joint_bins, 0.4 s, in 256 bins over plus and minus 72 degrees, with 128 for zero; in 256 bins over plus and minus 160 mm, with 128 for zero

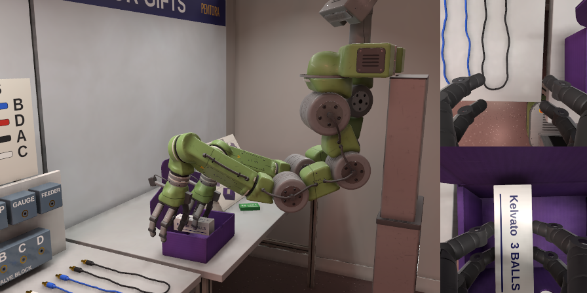R joints -45 11 44 56 127 118 -91, 511 154 106, 34 1 -94, 6 -100 1, 38, tips 18 -27 146, 18 27 146, -18 27 146, -18 -27 145. L joints 27 -25 80 65 136 136 -166, 475 371 161, 26 0 -97, 0 -100 0, 70, tips 19 43 147, 18 -42 147, -18 -43 147, -18 43 147. Torso joints 715. Base. Camera -176 1343 635, 44 -88 -20, -90 -44 0

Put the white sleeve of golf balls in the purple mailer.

128 130 115 126 138 110 141 46 128 128 128 128 128 128 128 128 128 128 128 128 128 128 128 128 128 128 128 141 128 128 128 128 128 128 128 128 128 128 128 128 128 128 128 128
